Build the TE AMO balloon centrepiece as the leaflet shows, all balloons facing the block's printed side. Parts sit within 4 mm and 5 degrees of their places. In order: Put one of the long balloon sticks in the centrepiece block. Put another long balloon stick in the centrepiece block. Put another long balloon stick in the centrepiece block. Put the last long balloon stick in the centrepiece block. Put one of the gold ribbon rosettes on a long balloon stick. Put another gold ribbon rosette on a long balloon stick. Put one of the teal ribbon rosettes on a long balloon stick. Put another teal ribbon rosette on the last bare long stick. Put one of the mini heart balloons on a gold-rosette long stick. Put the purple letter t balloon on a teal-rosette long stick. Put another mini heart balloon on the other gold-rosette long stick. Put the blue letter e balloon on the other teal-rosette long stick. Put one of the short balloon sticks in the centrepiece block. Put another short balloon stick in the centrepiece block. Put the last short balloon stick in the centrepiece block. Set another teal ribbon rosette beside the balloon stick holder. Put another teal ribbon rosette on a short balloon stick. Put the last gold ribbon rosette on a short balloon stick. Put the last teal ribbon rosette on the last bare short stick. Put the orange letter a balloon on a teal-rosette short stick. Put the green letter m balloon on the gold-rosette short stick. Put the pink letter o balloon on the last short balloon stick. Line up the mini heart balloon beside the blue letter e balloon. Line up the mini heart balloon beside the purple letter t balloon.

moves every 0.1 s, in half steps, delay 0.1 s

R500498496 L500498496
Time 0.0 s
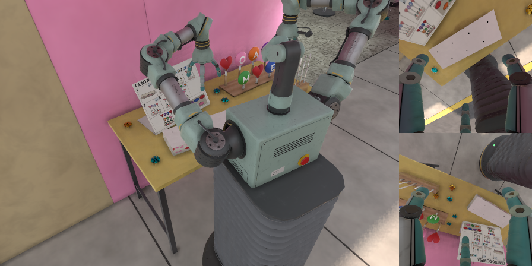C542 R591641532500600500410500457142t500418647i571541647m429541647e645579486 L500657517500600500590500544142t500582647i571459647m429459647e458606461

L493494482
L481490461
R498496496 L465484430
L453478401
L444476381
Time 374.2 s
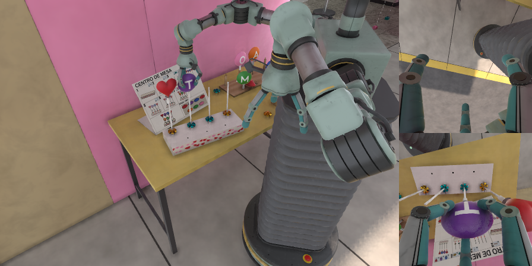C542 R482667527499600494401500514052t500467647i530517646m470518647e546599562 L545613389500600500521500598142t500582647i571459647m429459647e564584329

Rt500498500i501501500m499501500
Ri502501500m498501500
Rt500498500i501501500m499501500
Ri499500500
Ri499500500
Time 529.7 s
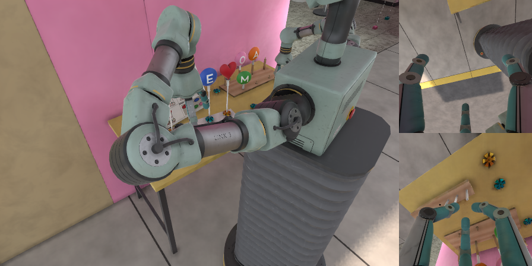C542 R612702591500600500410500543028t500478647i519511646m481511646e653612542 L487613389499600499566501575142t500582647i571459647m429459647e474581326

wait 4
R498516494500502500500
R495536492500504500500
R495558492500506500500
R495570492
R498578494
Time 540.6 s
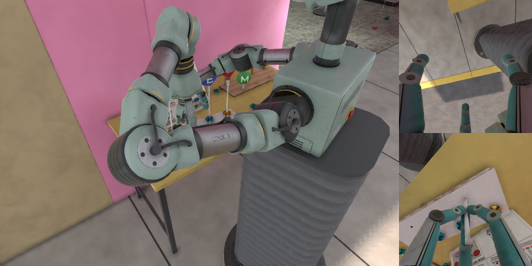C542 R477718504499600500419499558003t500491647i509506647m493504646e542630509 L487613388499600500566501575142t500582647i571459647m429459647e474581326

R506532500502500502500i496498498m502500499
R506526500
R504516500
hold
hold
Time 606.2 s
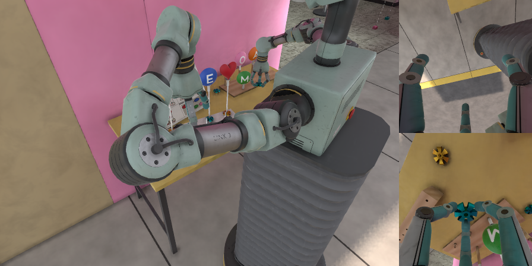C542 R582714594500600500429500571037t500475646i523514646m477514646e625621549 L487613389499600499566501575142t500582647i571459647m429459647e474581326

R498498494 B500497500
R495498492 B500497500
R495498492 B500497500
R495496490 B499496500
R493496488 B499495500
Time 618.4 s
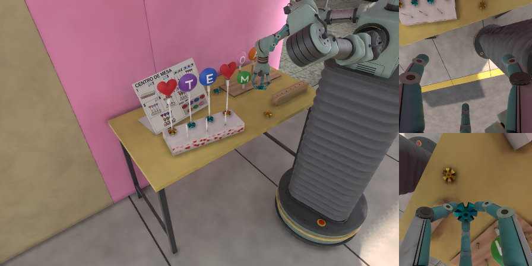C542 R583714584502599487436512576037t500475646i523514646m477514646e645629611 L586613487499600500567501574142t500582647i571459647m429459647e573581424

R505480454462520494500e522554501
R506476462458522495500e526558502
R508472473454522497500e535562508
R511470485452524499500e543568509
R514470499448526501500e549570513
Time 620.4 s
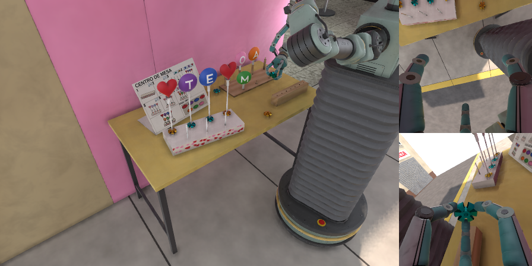C542 R605704603450522417467584542037t500475646i523514646m477514646e690678611 L586613487499600500567501574142t500582647i571459647m429459647e573581424

R543510537488514507500e526514492
R536506528492510507500e518510495
R525504518494508504500
R517500511
hold
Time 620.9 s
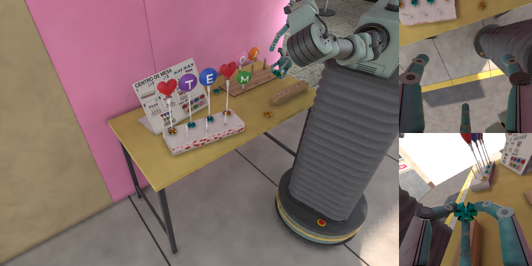C542 R612706610441514420467586539037t500475646i523514646m477514646e696681609 L586613487499600500567501574142t500582647i571459647m429459647e573581424

hold
R502498500
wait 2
L505512518506498494500t500499500i499501500m501501500
L506528538511496487500t500494502i493504503m507504503
L510550561517492477500t500497500i497502500m503502500
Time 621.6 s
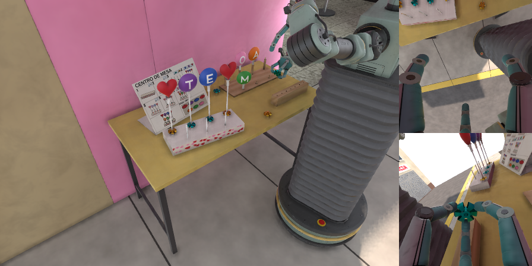C542 R613706610441514420467586539037t500475646i523514646m477514646e697681609 L586613488500600500567500574142t500582647i571459647m429459647e573581424

L509564580522490470500t500496500i497502500m503502500
L512572591526488464500t500498499i499501499m501501499
L514576597528488462500t500493499i495503499m505503499
L516576597530486462500t500497499i497501499m503501499
L514578597530486462500t500494500i494503500m506503500
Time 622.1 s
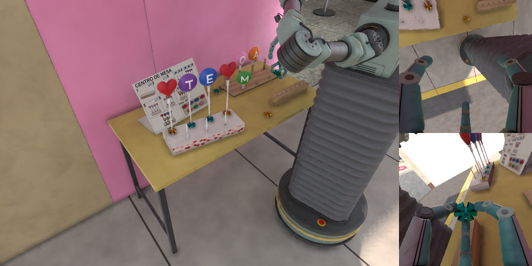C542 R612706610441514420467586539037t500475646i523514646m477514646e697681609 L588626503519597514560477577133t500575647i565463647m435463647e568588428

L514580597530486462500t500493500i496502500m504502500
L513582599530486462500t500491500i493504500m507504500e476538530
L513582601530486462500t500492500i496502500m503502500
L513582601530486464500t500493500i494504500m506504500
L513580599530486464500t500494500i496502500m504502500
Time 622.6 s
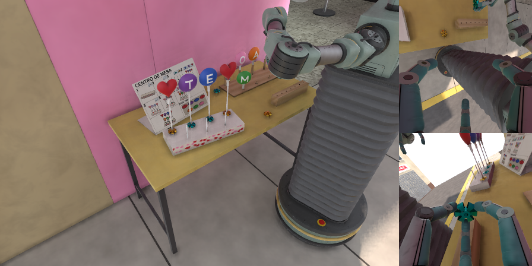C542 R613706610441514420467586539037t500475646i523514646m477514646e697681609 L591642524542584534542448574114t500564646i557467647m443467647e563596434

L514578599530486464500t500494500i493504500m507504500
L514578599530486464500t500494500i496502500m504502500
L514580599530486464500t500494500i493504500m507504500
L514584599530486464500t500494500i496502500m504502500
L515586601530486464500t500494500i493504500m507504500
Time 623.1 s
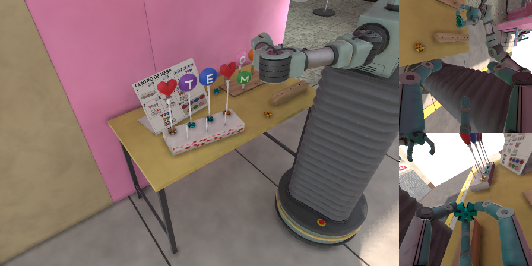C542 R613706610441514420467586539037t500475646i523514646m477514646e697681609 L594658545558562553519426565096t500554647i550471647m450471647e557608445

L515584601530486462500t500495500i496503500m504502500
L515584601530486462500t500495500i493504500m507504500
L515584601530486462500t500496500i496503500m504503500
L514586599530484464500t500496500i496502500m507504500
L516586595528486466500t500495500i496503500m504503500
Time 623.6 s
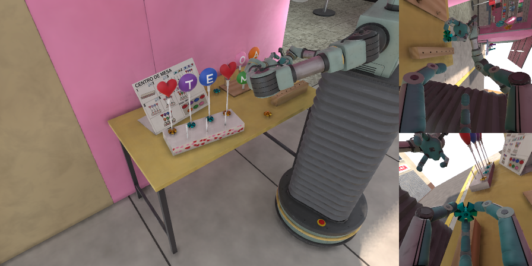C542 R613706610441514420467586539037t500475646i523514646m477514646e697681609 L597676568566530569490413548077t500546647i541476647m459476647e558639462

L516586589526486468500t500495500i496502500m504502500
L517584581522488470500i495502500m504502500e565628578
L517582573520488473500t500496499i494503499m506503499e569612578
L518580565518490475500t500489497i486508496m515509496
L518580561519490477500t500500501i499501500m501500500
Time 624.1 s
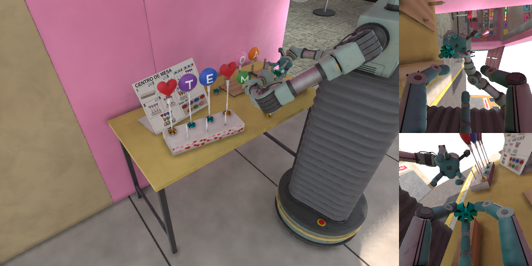C542 R613706610441514420467586539037t500475646i523514646m477514646e697681609 L600691584564507576469411534065t500540646i535479647m465480647e568661474

L518578559517492479500t500503501m497498501
L518572557515492481500
L521552551511494487500
L523530545505496492500
L518512529
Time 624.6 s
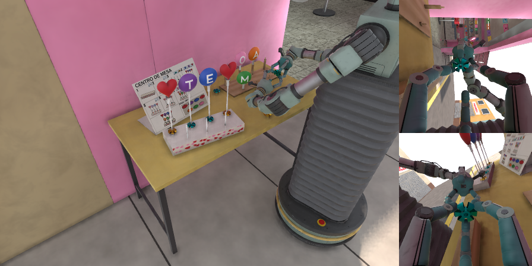C542 R613706611441514420467586539037t500475646i523514646m477514646e697681609 L603706597560488579455414522063t500540647i534480647m466480647e583677491

hold
L504498504500498500500
hold
hold
hold
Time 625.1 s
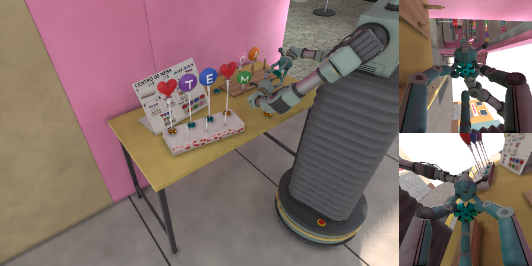C542 R613706611441514420467586539037t500475646i523514646m477514646e697681609 L606708601559487580453414521063t500540647i534480647m466480647e587678496

hold
hold
L498498494
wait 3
L502496498
hold
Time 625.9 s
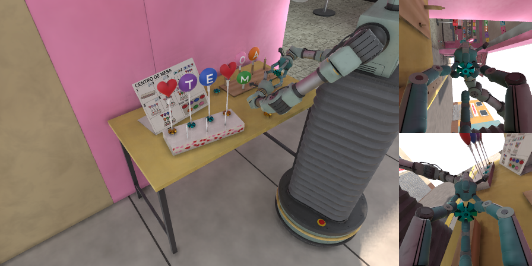C542 R613706611441514420467586539037t500475646i523514646m477514646e697681609 L605708600559487580453414521063t500540647i534480647m466480647e586678495

hold
L511494511
L520492523
L526490532
L526490534
L524490530
L522492525
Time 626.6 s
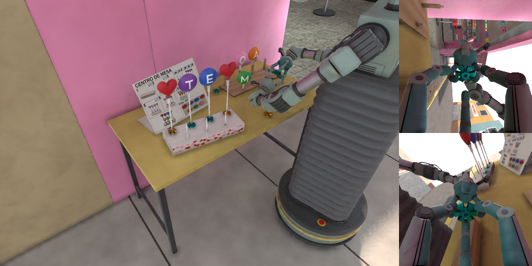C542 R613706611441514420467586539037t500475646i523514646m477514646e697681609 L608707605559487580453414521063t500540647i534480647m466480647e588679499

L515492515
hold
hold
Lt500496500i496502500m504502500
Lt500488500i490506500m510506500
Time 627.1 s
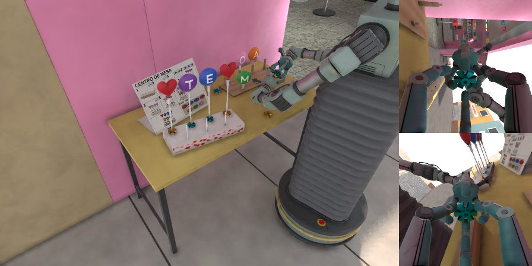C542 R613706611441514420467586539037t500475646i523514646m477514646e697681609 L611707608559487580453414521063t500540647i534480647m466480647e590679502

Lt500488500i490506500m510506500
Lt500488500i490506500m511506500
Lt500498499i497501499m503502499
Lt500497499i495503498m505503498
hold
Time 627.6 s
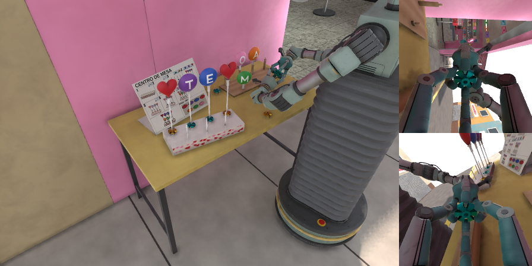C542 R613706611441514420467586539036t500475646i523514646m477514646e697681609 L611707608559487580453414521039t500527646i524486646m476486646e590679502

Lt500495499i494504498m506504498
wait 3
Rt500504499i496497499m504497498
Rt500500499i499499500m501499499
Rt500496500i502501500m497501500
Rt500494500i503502500m496501500
Ri504502501
Rt500497501
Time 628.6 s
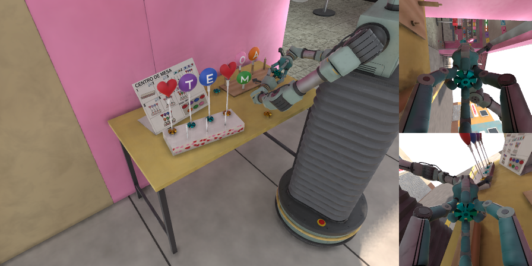C542 R613706611441514420467586539041t500471646i525514646m475515646e697681609 L611707608559487580453414520037t500526646i523486646m477486646e590679502

Rt500492500i509505500m493504500
Rt500491500i508505500m492505500
hold
hold
hold
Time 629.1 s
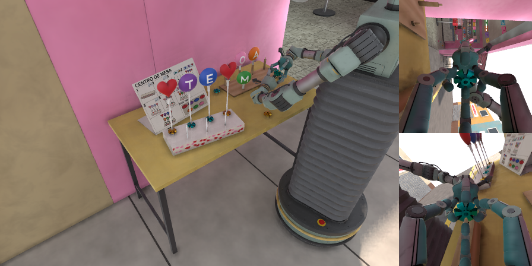C542 R613706611441514420467586539061t500461646i534520647m467519646e697681609 L611707608559487580453414521037t500526646i523487646m477486646e590679502

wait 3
R506496502
R513494511
R519492521
R524490529
R526490532
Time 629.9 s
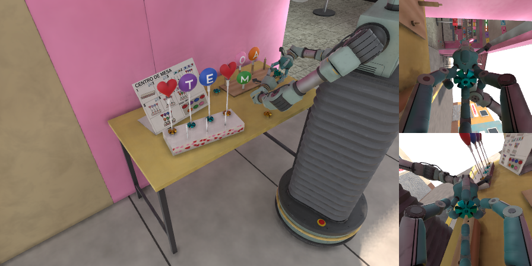C542 R615706613441514420467586539064t500460646i535520647m466520646e698681610 L611707608559487580453414521037t500526646i523487646m477486646e590679502

R528490536
R524492532
hold
hold
hold
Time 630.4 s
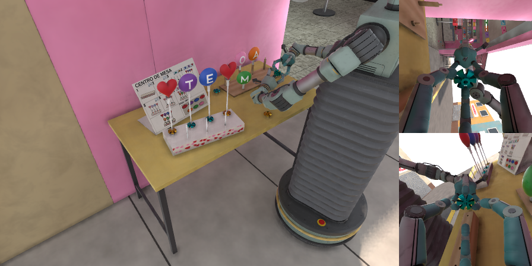C542 R619705619441513420467586539064t500460646i535520647m466520646e699677615 L611707608559487580453414521037t500526646i523487646m477486646e590679502

R502496498
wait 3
L489500483500502502500
L480502471502506506500
L476502470503512516500
L481498479504518526500
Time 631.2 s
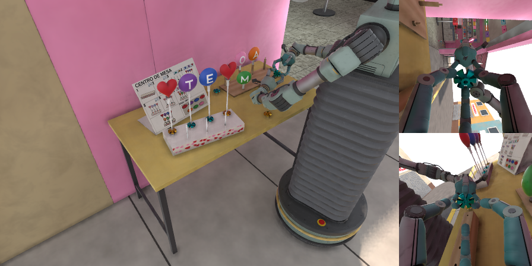C542 R619705620441514420467586539064t500460646i535520647m466520646e699677615 L610707607560487579454414521037t500526646i523487646m477486646e589678501

L487496491502524532500
L492494497502528538500
L494494498502530538500
L494494496505530540500
L492496495505530540500
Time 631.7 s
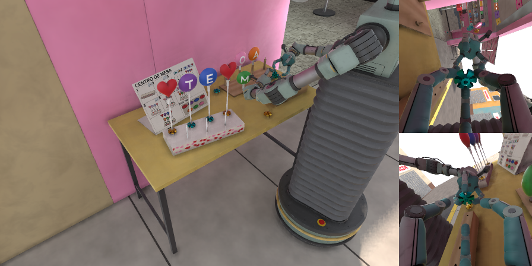C542 R619705620441514420467586539064t500460646i535520647m466520646e699677615 L607708604573500568477406524037t500526646i523487646m477487646e583671506

L492496495505530540500
L490498493503530540500
L488500493503530540500
L484504493503530542500
L484504493503530542500
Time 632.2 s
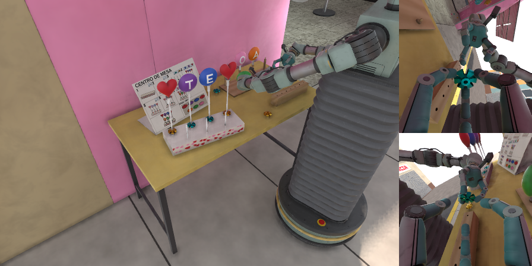C542 R619705620441514420467586539064t500460646i535520647m466520646e699677615 L604709603583522551512403522037t500526646i523487646m477487646e579660517

L483506489503530542500
L483506487503528540500
L483508487503528540500
L483508487503528540500
L481508487503528542500
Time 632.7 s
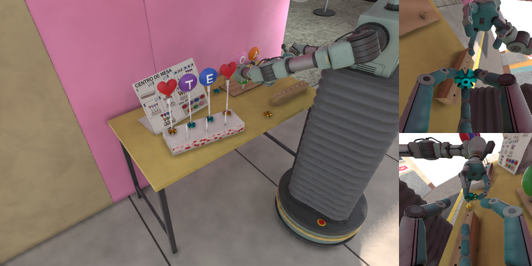C542 R619705620441514420467586539064t500460646i535520647m466520646e699677615 L601711602583543536540410515037t500526646i523487646m477487646e578653523

L479510485501528542500
L477512483501528542500
L475514482501528542500
L475516482501528542500
L473518482503528542500
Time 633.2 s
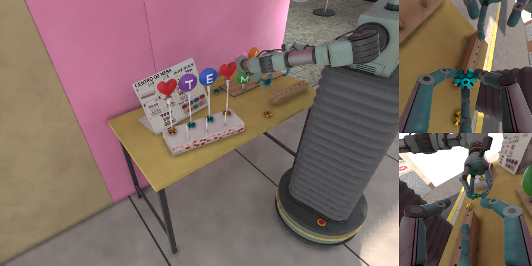C542 R619705620441514420467586539064t500460646i535520647m466520646e699677615 L596715599573565521566425504037t500526646i523487646m477487646e577646527

L473520482503528542500
L473520480501526542500
L472520478501526540500
L472520478500524538500
L474522478500524538500e497476508
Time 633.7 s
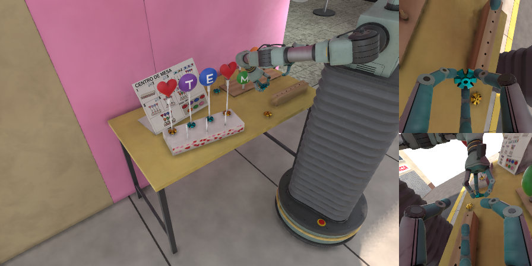C542 R619705620441514420467586539064t500460646i535520647m466520646e699677615 L589721595552585509585450486037t500526646i523487646m477487646e574639528

L476522477500522536500e497476508
L476524477500522536500
L477524479500522536500
L477524479500522536500
L477522479500522536500
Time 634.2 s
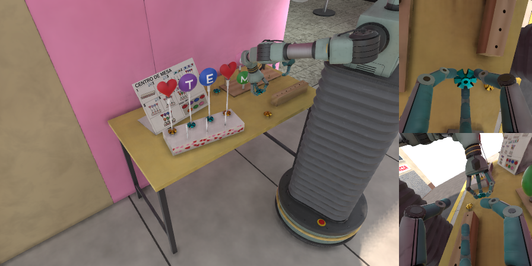C542 R619705620441514420467586539064t500460646i535520647m466520646e699677615 L583726592531595503592470474037t500526646i523487646m477487646e573635529

L476522477500522536500
L476526477500520534500
L479534481500518532500
L485546483500516526500
L491556489499510518500
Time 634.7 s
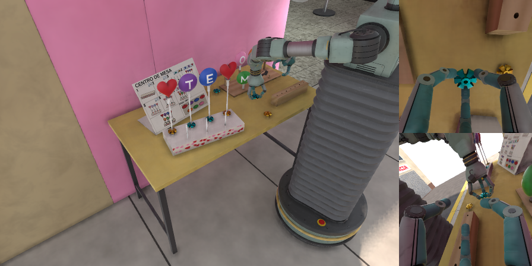C542 R619705620441514420467586539064t500460646i535520647m466520646e699677615 L577733588506600500591495459037t500526646i523487646m477487646e574633531

L495558492
L500552494
L502542496
L502526496
hold
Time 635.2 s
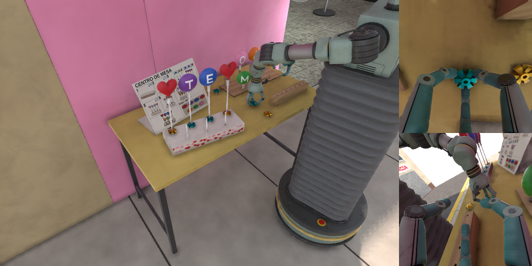C542 R619705620441514420467586539064t500460646i535520647m466520646e699677615 L576744587500600500590500456037t500526646i523487646m477487646e578641532

hold
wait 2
Lt500497499
Lt500500499i499501500m501501500
Lt500503500i502498500m497498500
Lt500504500i504498500m496498500
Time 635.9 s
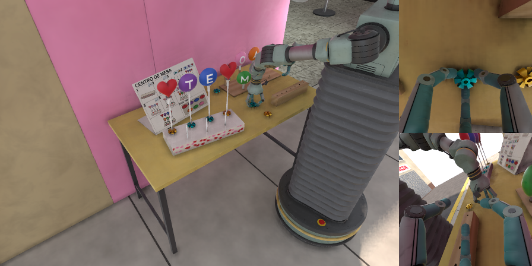C542 R619705620441514420467586539064t500460646i535520647m466520646e699677615 L576745587500600500590500456037t500527646i523487646m477487646e579641532

Lt500504500i504497500m496497500
Lt500503501m497498501
Lt500508501i510494501m490494501
Lt500509500i512493500m488493500
Lt500510500i508496501m487493500
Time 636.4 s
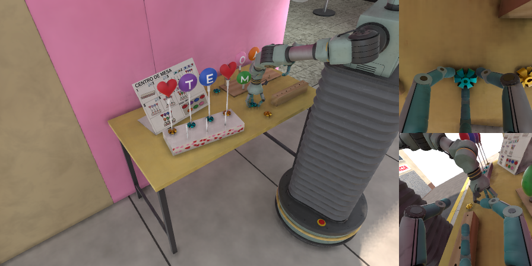C542 R619705620441514420467586539064t500460646i535520647m466520646e699677615 L576745587500600500590500456048t500532647i528484646m473484647e579641532

Li503498500m491494499
Lt500501500m497498500
Lm503502500
Lm505503500
hold
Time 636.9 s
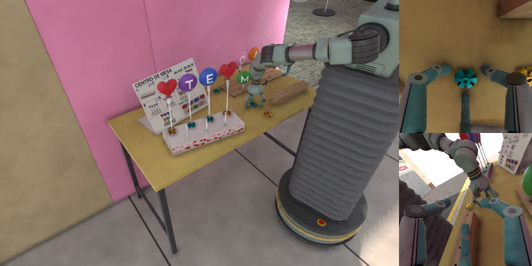C542 R619705620441514420467586539064t500460646i535520647m466520646e699677615 L576745587500600500590500456067t500541647i535480646m462478646e579641532

L502488496
L502470496
L502450498
L502434496i500501500
L502430496
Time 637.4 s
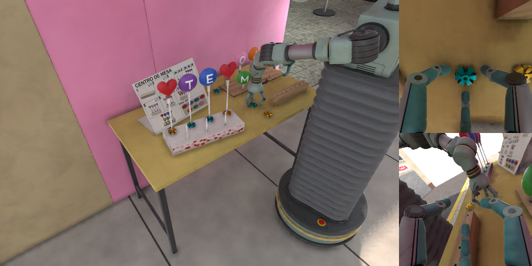C542 R619705620441514420467586539064t500460646i535520647m466520646e699677615 L576742587500600500590500456065t500541647i535479646m465480646e577638532

L502434494
L500448496i499500500
L502468496
hold
L502494496
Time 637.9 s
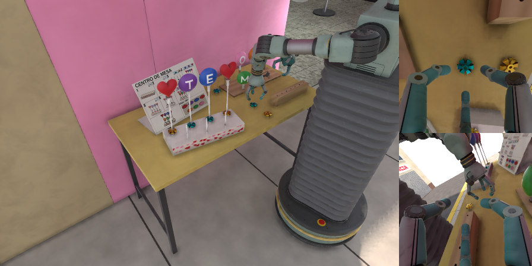C542 R619705620441514420467586539064t500460646i535520647m466520646e699677615 L576730587500600500590500456064t500540647i535480646m465480646e572629530

hold
hold
L502470496
L502442494502498500500t500503500i503498500m497498500
L505410484502492500500
L512394467500484500500t500504500i504498500m496498500
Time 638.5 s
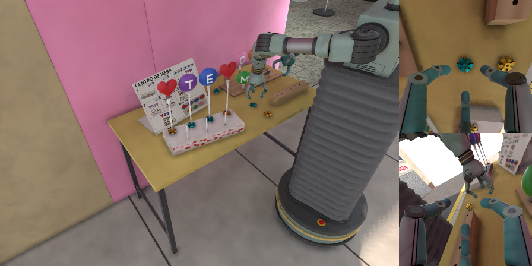C542 R619705620441514420467586539064t500460646i535520647m466520646e699677615 L576725587500600500590500456067t500542647i536479646m464479646e570623529

L519384449500472500500t500509500i508495500m492496500
L526382432500462500500t500504500i504498500m497498500
L531384422500456500500t500510500i509495500m491495500
L537386417500452498500t500503500i503498500m497498500
L539386415500450498500t500511500i510494500m490494500
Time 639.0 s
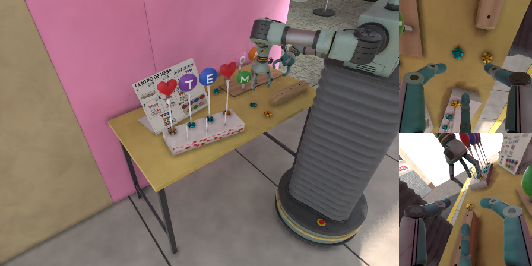C542 R619705620441514420467586539064t500460646i535520647m466520646e699677615 L580702576499600501597501477086t500551647i544475647m456475646e562603517

L538386413498450498500t500503500i503498500m497498500
L534386414498450500500t500510500i509495500m491495500
L530386412498450500500t500503500i503498500m497498500
L524388410498450500500t500511500i510495500m490495500
L518390409500452498500t500517500i514492500m486492500
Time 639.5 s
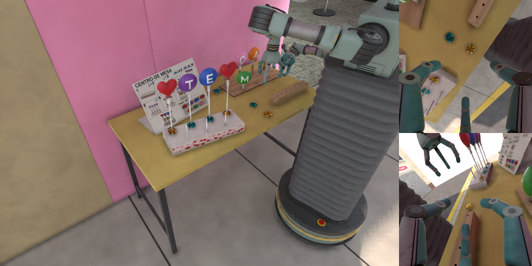C542 R619705620441514420467586539064t500460646i535520647m466520646e699677615 L587679559499600501599501513105t500561647i552470647m448470647e558587501

L512394405500452498500t500518500i518490500m482490500
L506396401500454498500t500511500
L499398398498454500500t500506500
L493400396498456500500t500504499m499499500
L487402395498456500500t500502499
